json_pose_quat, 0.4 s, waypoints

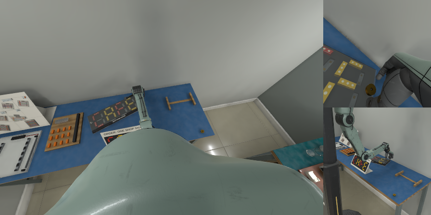R 725 46 49, -1 0 -100, 100 8 -1, 34, tips 20 19 149, 20 92 149, 8 52 89, -13 48 80. Base. Camera 96 -19 862, 50 -13 -86, -26 -96 0
{"arm": {"position": [0.725, 0.046, 0.049], "rotation": [0.004, -0.676, -0.737, 0.002], "gripper": 0.034, "thumb": [0.020, 0.019, 0.149], "index": [0.020, 0.092, 0.149], "middle": [0.008, 0.052, 0.089], "ring": [-0.013, 0.048, 0.080]}, "base": [0.000, 0.000, 0.000]}

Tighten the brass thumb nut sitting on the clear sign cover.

{"arm": {"position": [0.724, 0.047, 0.049], "rotation": [0.006, -0.780, -0.626, -0.001], "gripper": 0.033, "thumb": [0.019, 0.020, 0.149], "index": [0.020, 0.092, 0.150], "ring": [-0.013, 0.049, 0.080]}}
